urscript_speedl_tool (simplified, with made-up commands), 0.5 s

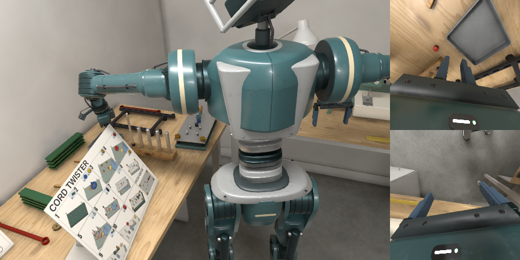R 479 703 1069, 0 100 0, -100 0 -3, 110. L -431 778 1196, 13 99 3, -27 0 96, 27. Base. Camera 869, -4 55 83, 100 7 0

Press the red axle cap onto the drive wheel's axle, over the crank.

right: speedl(in_tool([0.000, 0.000, 0.000, 0.00, 0.00, 0.00]), a=5)
right: rq_move(0)
left: speedl(in_tool([-0.026, -0.109, 0.070, 0.00, 0.00, 0.03]), a=5)
left: rq_move(192)
set_base([0.000, 0.000, 0.000])
